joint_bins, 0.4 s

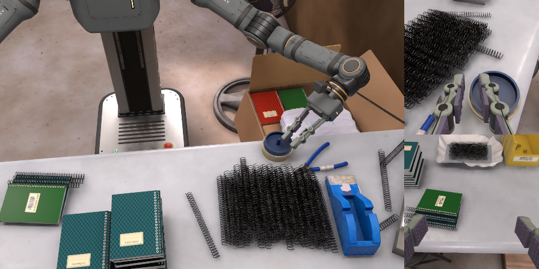R joints 45 45 124 48 -109 25, 539 -316 261, 77 0 -64, 0 -100 0, 106. L joints 45 50 49 94 -95 97, 600 457 76, 46 -73 -50, -86 -50 -7, 19. Torso joints 495. Camera 1208 161 880, -62 6 -78, 10 99 0

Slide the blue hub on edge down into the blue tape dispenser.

128 128 128 128 128 128 255 127 123 123 125 132 122 44 128
